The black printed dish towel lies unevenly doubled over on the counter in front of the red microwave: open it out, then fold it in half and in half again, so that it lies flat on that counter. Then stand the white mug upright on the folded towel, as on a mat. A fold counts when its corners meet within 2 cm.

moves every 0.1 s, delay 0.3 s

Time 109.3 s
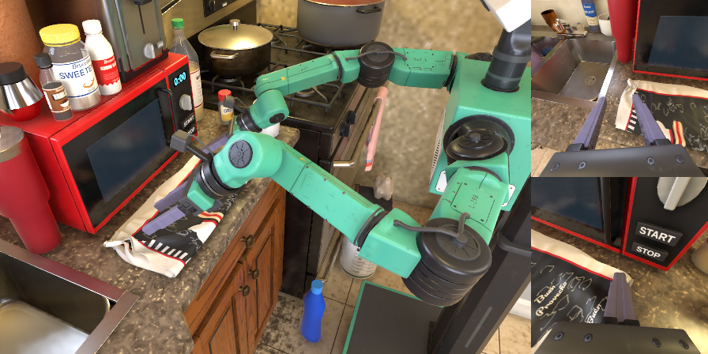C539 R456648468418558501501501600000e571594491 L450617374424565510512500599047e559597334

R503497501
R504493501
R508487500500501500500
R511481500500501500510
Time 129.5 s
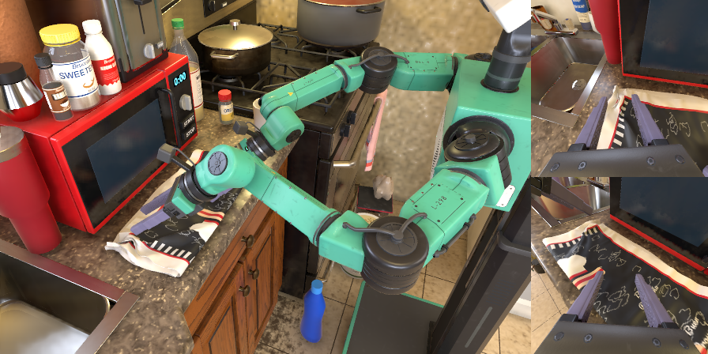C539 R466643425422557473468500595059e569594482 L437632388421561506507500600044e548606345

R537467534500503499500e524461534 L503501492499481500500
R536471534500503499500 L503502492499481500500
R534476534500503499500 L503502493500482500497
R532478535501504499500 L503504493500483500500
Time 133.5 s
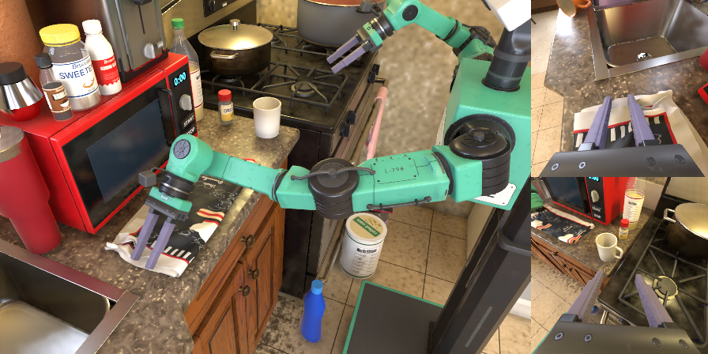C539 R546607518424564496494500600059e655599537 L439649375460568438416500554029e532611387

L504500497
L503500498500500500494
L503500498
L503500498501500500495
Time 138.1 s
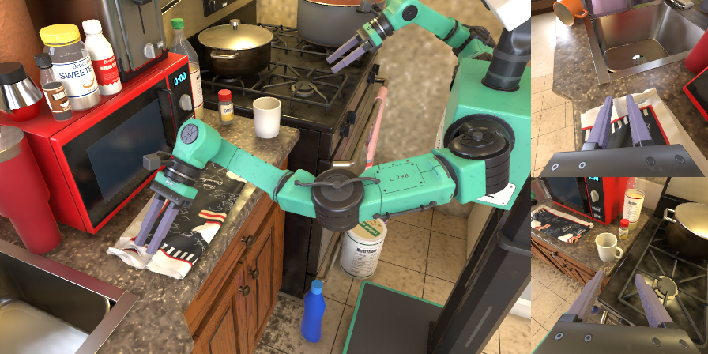C539 R546607518424564496494500600059e655599537 L441640378454568443422500563033e533611379

L498493510501527500500
L497495509500526501500
L497497508500525502504
L497497507500525503500
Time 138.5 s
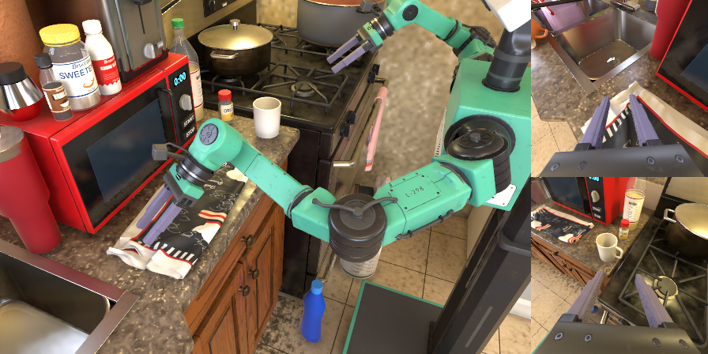C539 R546606518423564496494500600059e655599537 L440635382435568467454500589036e537611362

L497497506500525504500
L496498506500525504500
R501499500 L496499506501524504500
L498499503501515503500
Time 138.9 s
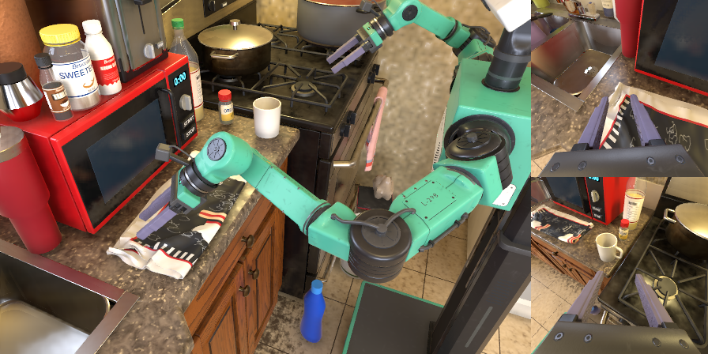C539 R546607518424564496494500600059e655599537 L438634386425566492490500599040e544609351

hold
hold
hold
L484510492500503503497
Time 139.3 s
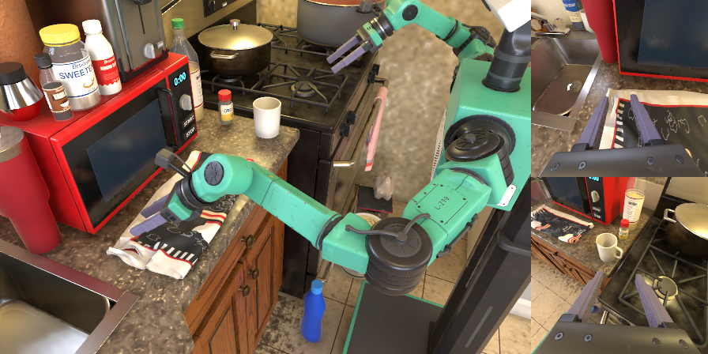C539 R546606518424564496494500600059e655599537 L437634388423562513517500599040e548607345

L468520484500505505500
L468523485501504504500
L477520491500502503500
L486517497
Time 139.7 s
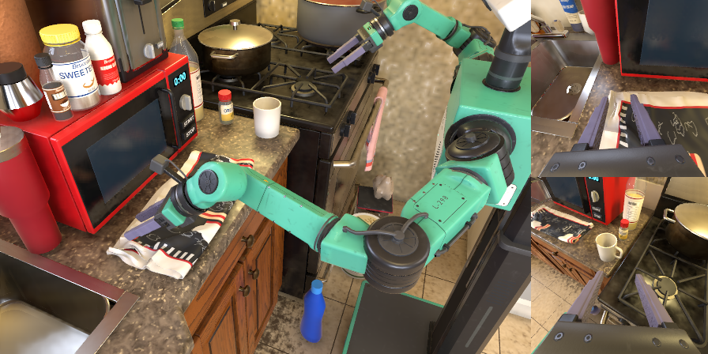C539 R547606518423564496494500600059e655599537 L432637386422560516520500598040e548608345

L491514500
L495510501
L497506501500500501493
L499503501
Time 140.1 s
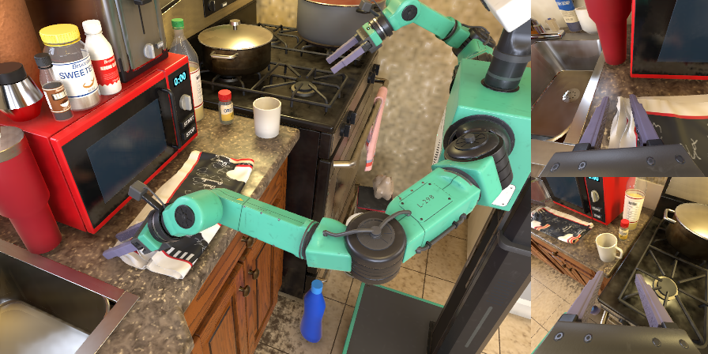C539 R546607518424564496494500600059e655599537 L423646382420558518523500597037e543611352

L501501504500500500483
L502499505
L503498505500500500490
L503499505
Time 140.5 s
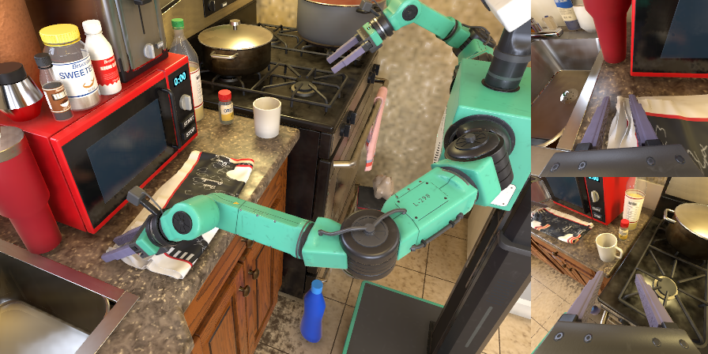C539 R546606518424564496494500600059e655599537 L421649383420557519523500597021e542613355

L503499504500500500495
L502499504501500500495
L502499503
L501499502500500500500
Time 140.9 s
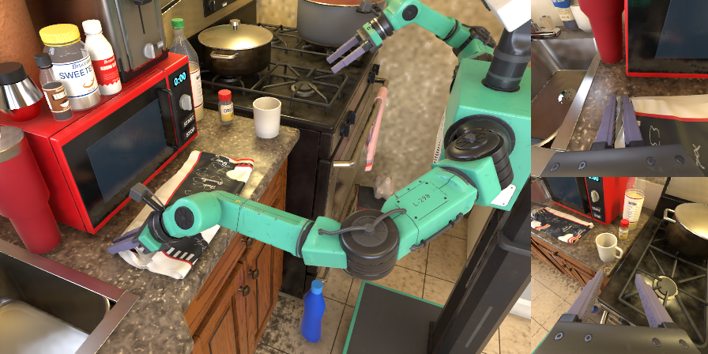C539 R546606518424564496494500600059e655599537 L422649386420557519523500597004e542613355

hold
L501499500500500500490
hold
hold
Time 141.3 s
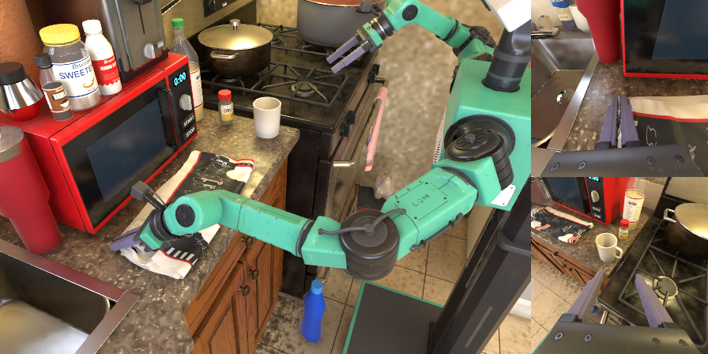C539 R546606518424564496494500600059e655599537 L422648387420557519523500597004e542613356

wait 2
L502499501
L503497501
L505494501
L507490503500500501500
L510487504
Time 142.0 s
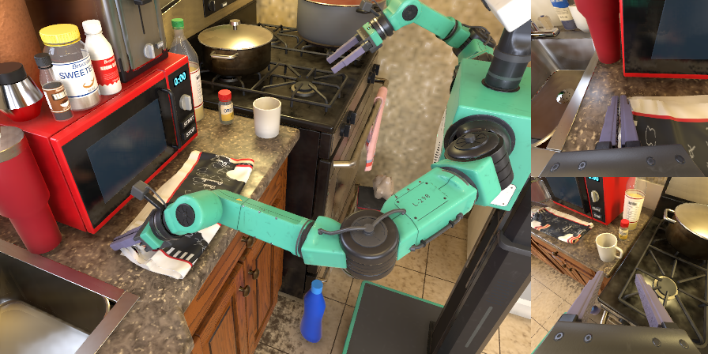C539 R546607518424564496494500600059e655599537 L422648387420557519523500597003e542613355

L512484504501500501500
L513483505501500501500
L509489504
hold
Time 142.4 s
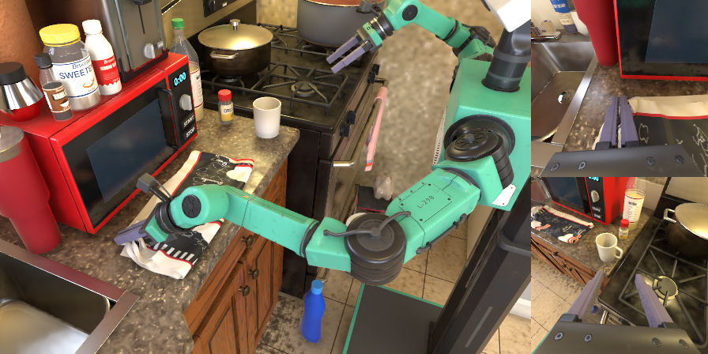C539 R546607518424564496494500600059e655599537 L425644388420557518523500597003e543613353

hold
hold
hold
L502505498501500500500
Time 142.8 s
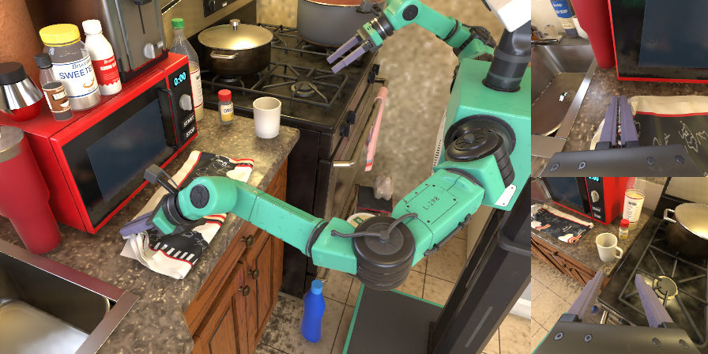C539 R546606518424564496494500600059e655599537 L428641389419556519523500597003e545611350

L503511497503500500500
L503513497503500500500
L503512498502500499500
L502510498
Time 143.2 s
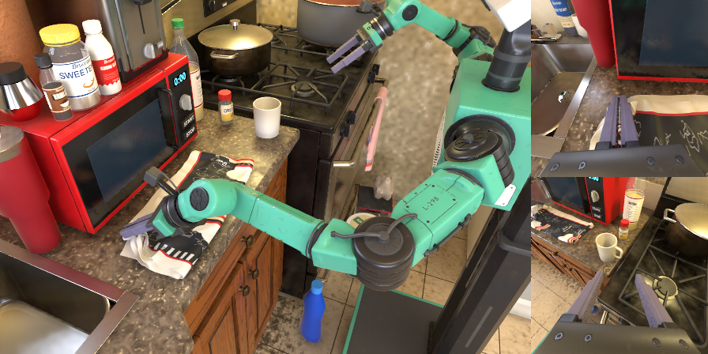C539 R546607518424564496494500600059e655599537 L428642389419556520523499597003e545612349

L502508499
L501506499
L501504499
L501503500
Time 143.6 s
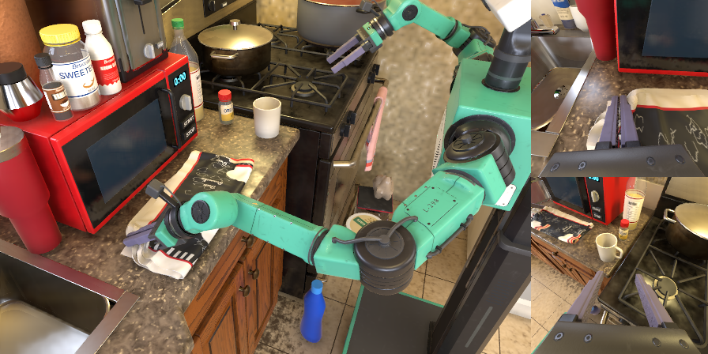C539 R546606518424564496494500600059e655599537 L429648388420556521523496597003e546613349

L499502500500500500500
L497502500
L496502501
L495502502
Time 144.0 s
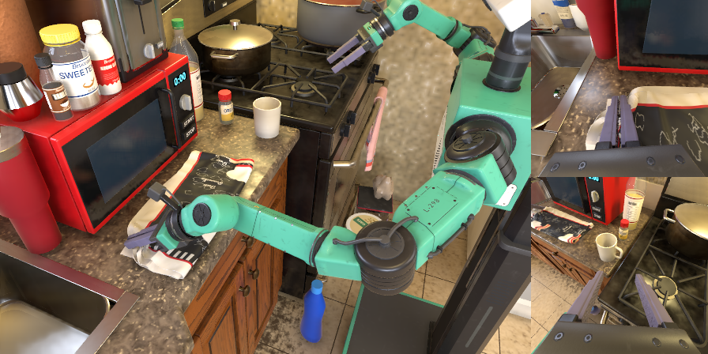C539 R547606518423564496494500600059e655599537 L429649388419555521523496597003e546614349

L494502502
L493502502
L493502503
L495502502
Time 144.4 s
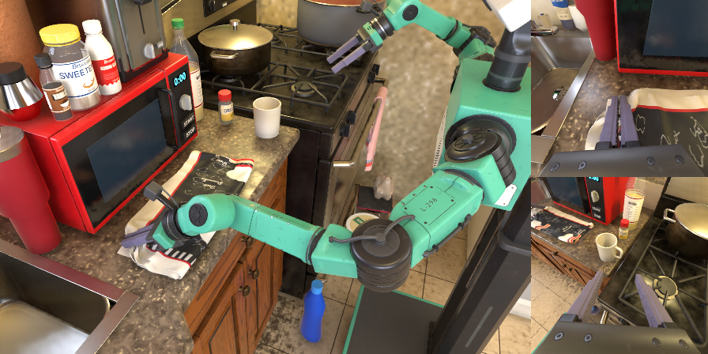C539 R546606518423564496494500600059e655599537 L427649389419555521523496597003e545614351

hold
hold
hold
L499503495500500499515
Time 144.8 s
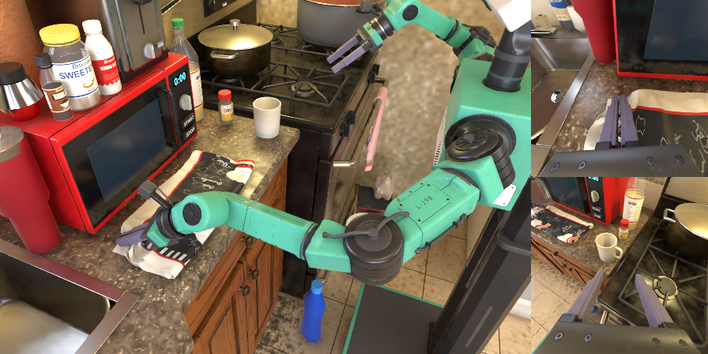C539 R546607518424564496494500600059e655599537 L424649390419555521523496597003e543614354

L499504492500500498523
L499502492
L500502494500499499500
hold
hold
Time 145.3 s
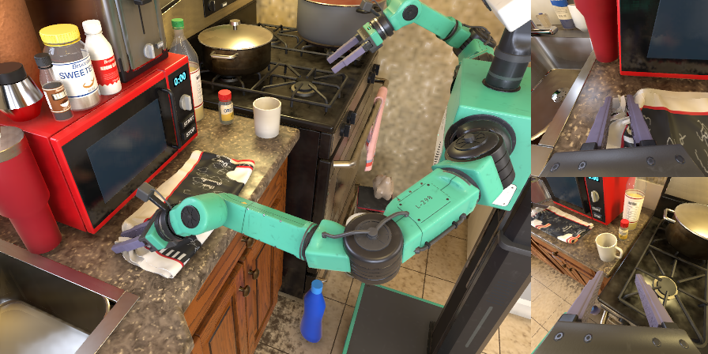C539 R546606518424564496494500600059e655599537 L424649388420556521523496597026e543614354

L500501498
L501500498499500500500
L501498498497500500500
L502494498496500500500
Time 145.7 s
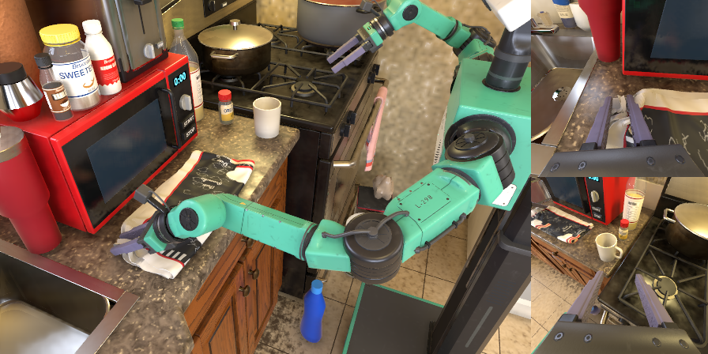C539 R546606518423564496494500600059e655599537 L423649387420556521522495597026e543614354

L504490499
L506486499499500501500
L510481498
L514479498500500500503
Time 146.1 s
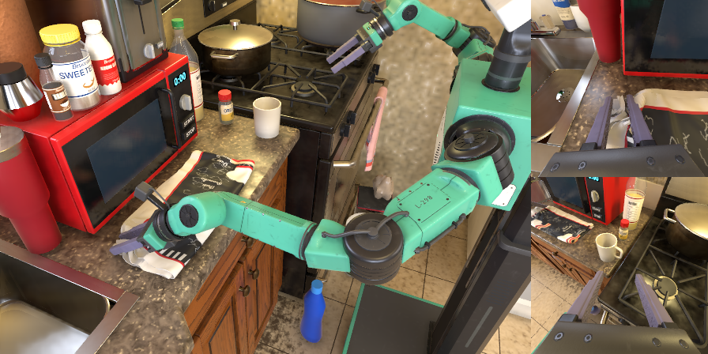C539 R546607518424564496494500600059e655599537 L424648386420557519522499597026e543613354

L515479500
L515480504500500500509
L515481509
L515484511
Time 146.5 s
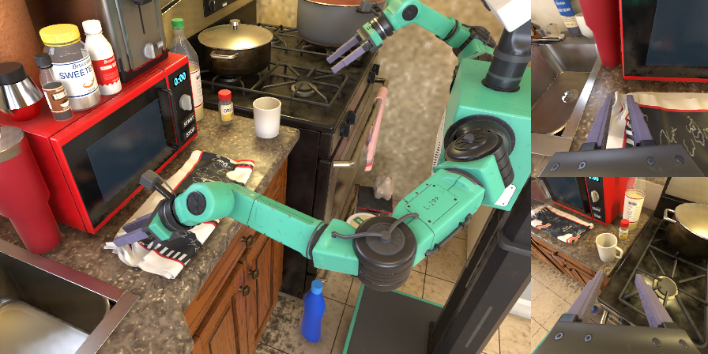C539 R546606518424564496494500600059e655599537 L428640386419556519522500598026e546611349

L510490507
L504496502
hold
hold
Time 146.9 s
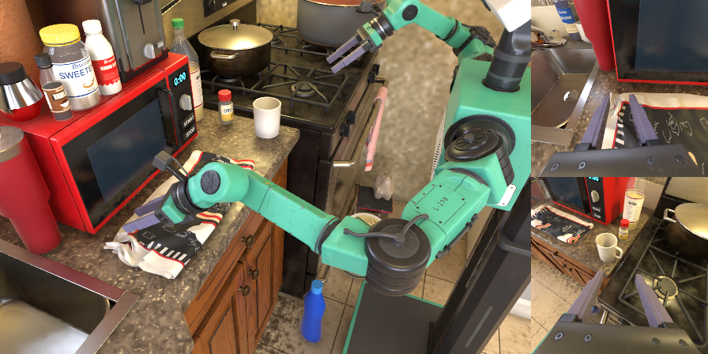C539 R546606518424564496494500600059e655599537 L434633389419556518522500598035e548608345

L502507507500500500510
L504514513500501500515
L503517513
L501516508
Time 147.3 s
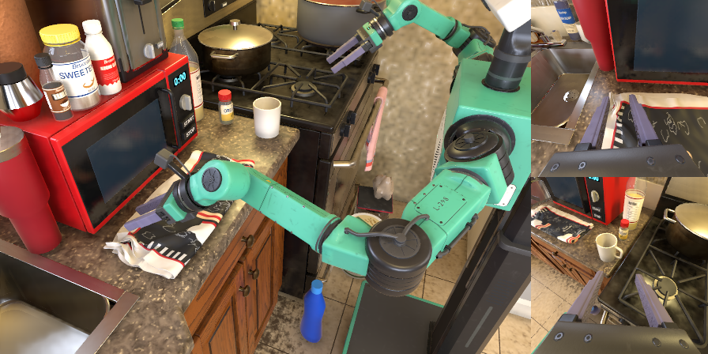C539 R546606518424564496494500600059e655599537 L434633390419556518522500598035e548608345

L499516503
L498515500
L497513498
L496509498
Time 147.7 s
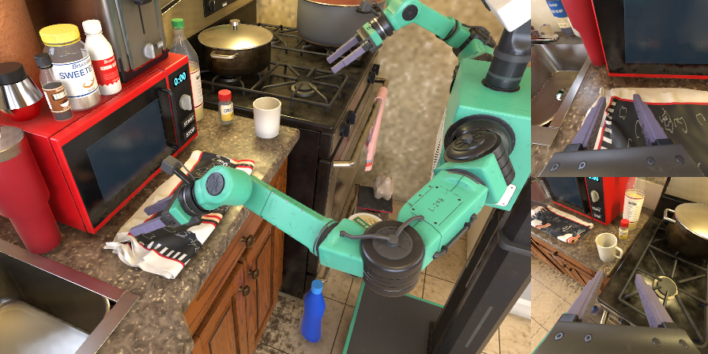C539 R546607518424564496494500600059e655599537 L435640394420556519523500597050e548611346

L495505499
L493502500
L492500500
L492500500
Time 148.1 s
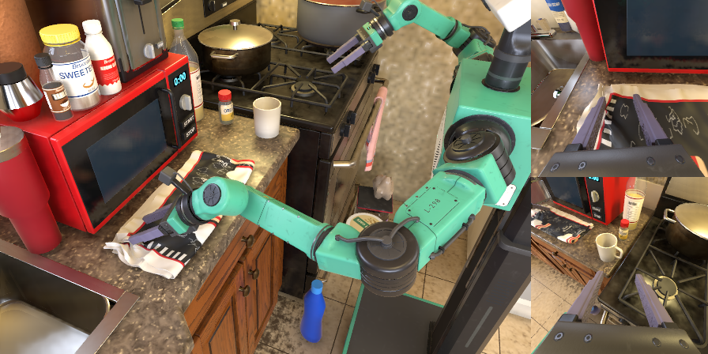C539 R546606518424564496494500600059e655599537 L432646394420557519523500597050e547613348

L494500500
L496499500
hold
hold
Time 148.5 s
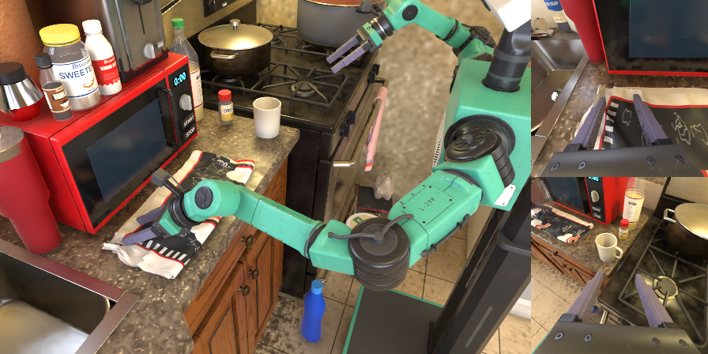C539 R546607518424564496494500600059e655599537 L429647394420557519523500597050e544614352

L501495499
L500491499
L500486499
L501483499
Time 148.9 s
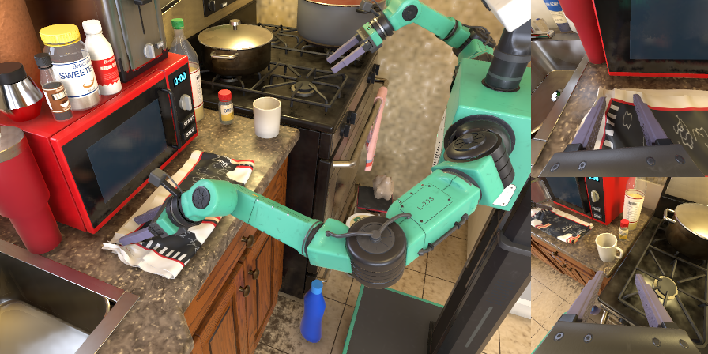C539 R546606518424564496494500600059e655599537 L428647394420556519523500597050e544614352

L505480495
L510479490
L516476485
L520476482
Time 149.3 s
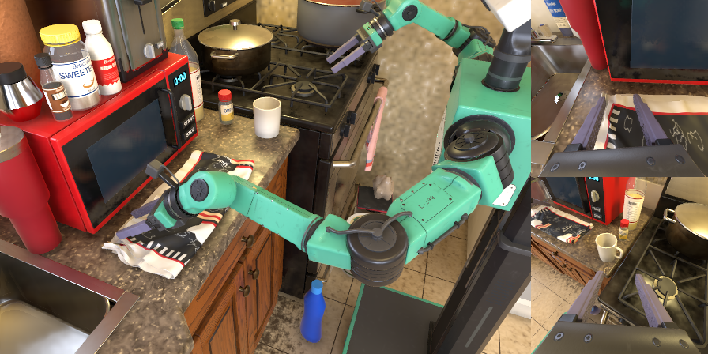C539 R546607518424564496494500600059e655599537 L428641394420556519523500597050e544612352

L514484487500500500500
hold
hold
hold
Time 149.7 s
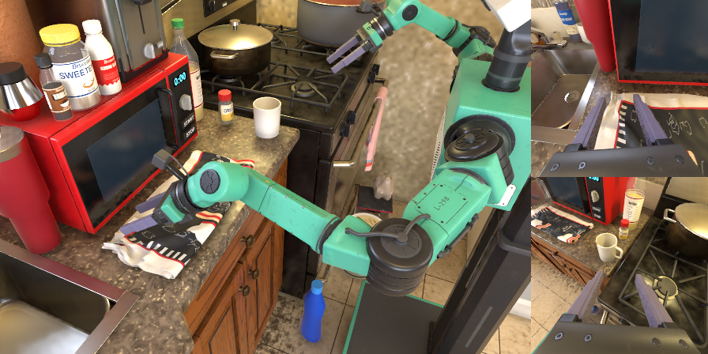C539 R546606518424564496494500600059e655599537 L434631387419556519523500597050e549607344

hold
hold
L502498499
L502498499
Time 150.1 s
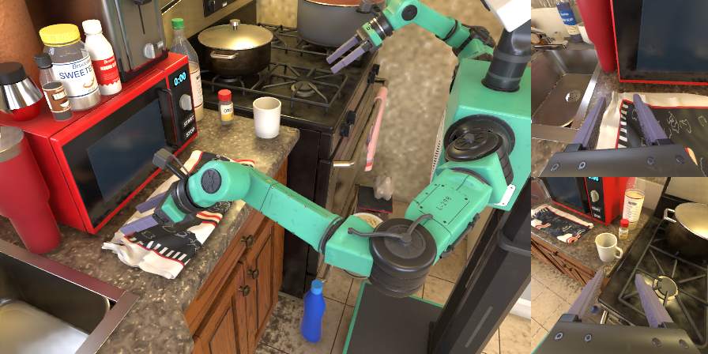C539 R546607518424564496494500600059e655599537 L434631387420556519523500597050e549607343

hold
L501499499
hold
hold
R488497487499501502500 L491510506500499501490
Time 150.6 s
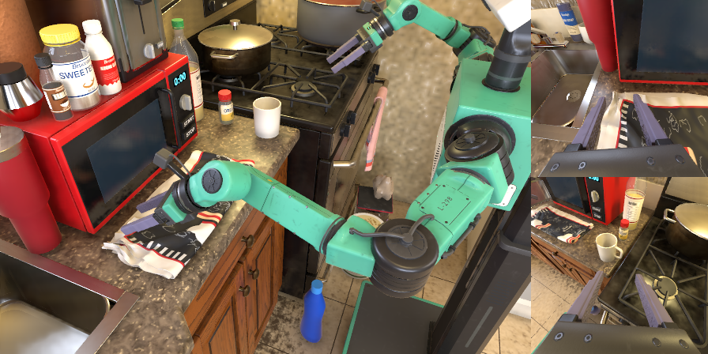C539 R546606518424564496494500600059e655599537 L435631387420556519523500597050e550606343

R473495474499502504500 L482520512500499501483
R465496469500502504500 L479524513
R464497468500501503500e467459502 L481522510500500500488
R465497468500500504500e465458497 L488517506
R466497469500500505488 L495514503
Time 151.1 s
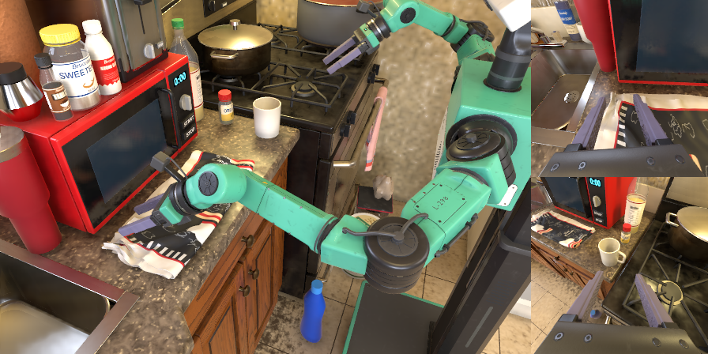C539 R541605513422562496496501600059e650593538 L431635389419556518522500598044e546609347

R464499468500500504500 L498513502
R461500468500500504481 L498512501
R460502468500500504500 L498510501
R461503470e456480478 L499507501500500500493
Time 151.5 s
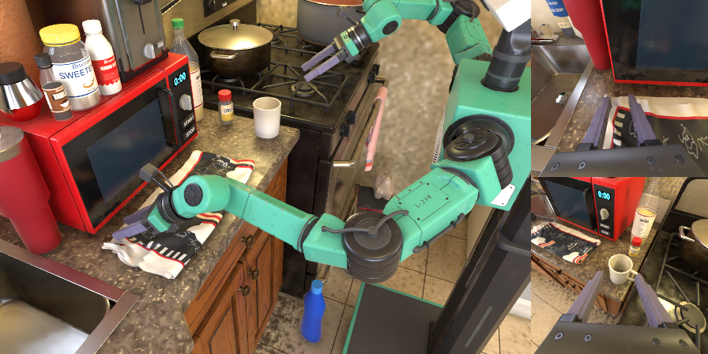C539 R524605500419559497497500600059e635576538 L425643392419556518522500597032e543613354

R463504473499500503500e458486476 L501503502
R464506475e460493476 L502500504500500501490
R465509477500499502500e461499476 L503498506500500501490
R465512479500499502500 L503498507500500500490
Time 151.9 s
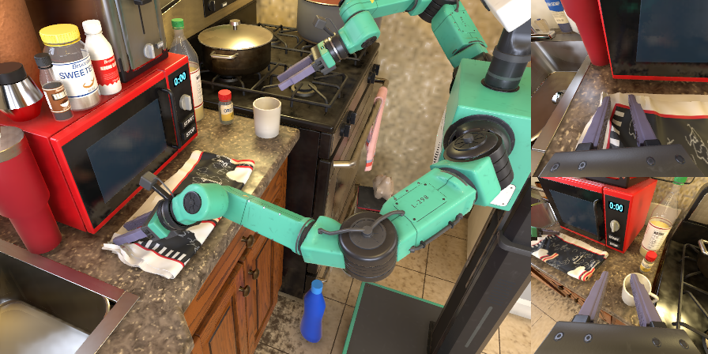C539 R507606486417556498497500600040e615565530 L423648393419556518522500598032e542615356

R466514481500500502500 L502498507500500500492
R468516483 L502499506500500500494
R470518486 L502499503500500500497
R472520489
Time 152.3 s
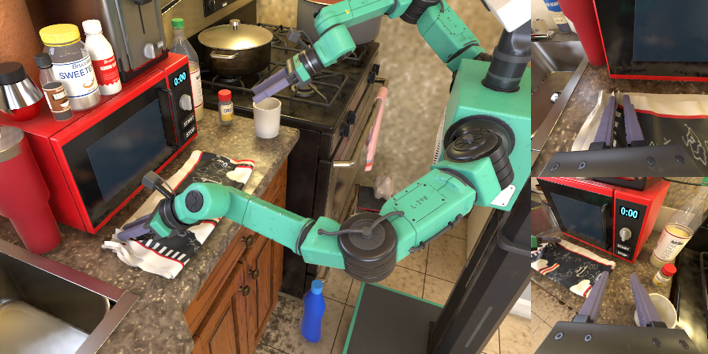C539 R490611476416554497497500600040e598563519 L424648395419556518522500598012e542615356

R474521491
R476523492
R479522494 L502498501
R482520496 L503496500
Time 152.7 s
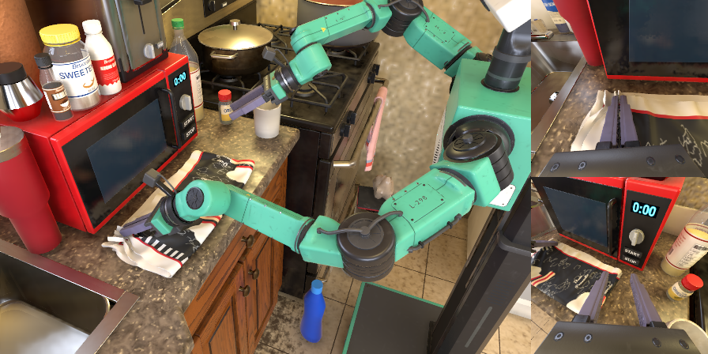C539 R476619470416554497497500600040e586569510 L424648396419556518522500598002e542616357

R485518497 L504493500
R488516498 L505490500
R493510499 L507491498
R497505500 L508495497
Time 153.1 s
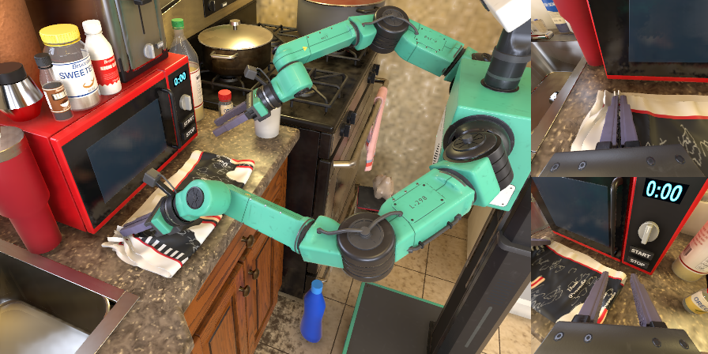C539 R466629467416554497497501600040e578577503 L424648396419556518522500598002e542615356

L510500497
L511503497
L507504499
L503504500
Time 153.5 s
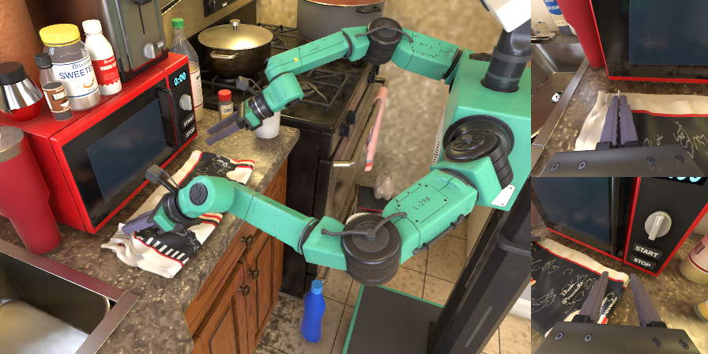C539 R462634466415553497497500600040e575583500 L427645395419555518522500598002e544614353

L502506501
L501506501
hold
L502501500
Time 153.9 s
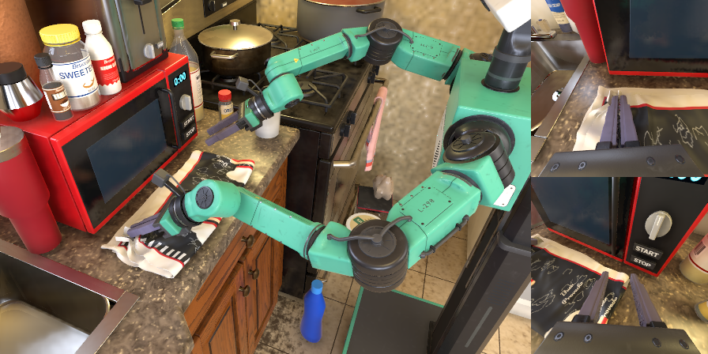C539 R462634466415553497497500600040e575583500 L429647394419556518522500598002e545615351

hold
hold
hold
hold
